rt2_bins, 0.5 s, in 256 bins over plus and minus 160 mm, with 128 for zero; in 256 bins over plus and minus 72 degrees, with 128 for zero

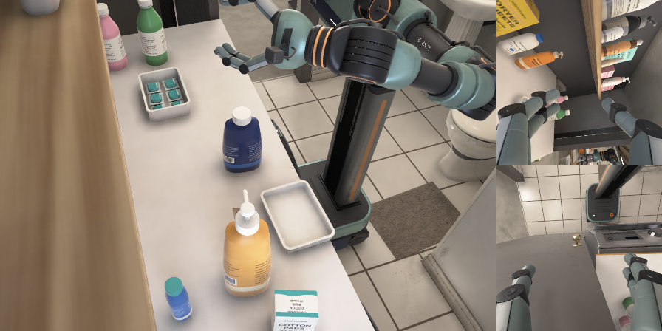R 314 -325 217, 0 0 -100, 0 100 0, 126, tips 0 -75 146, 12 74 147, -12 74 147. L 538 410 388, 71 -70 -8, -14 -26 96, 62, tips 0 43 145, 12 -36 146, -12 -36 146. Camera 698 995 762, -20 -60 -77, -95 32 0

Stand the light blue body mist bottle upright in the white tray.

0 128 128 128 128 128 128 0 128 128 128 128 128 128 128 128 128 190 195 147 59 117 157 130 128 125 128 128 128 128 128 128 128
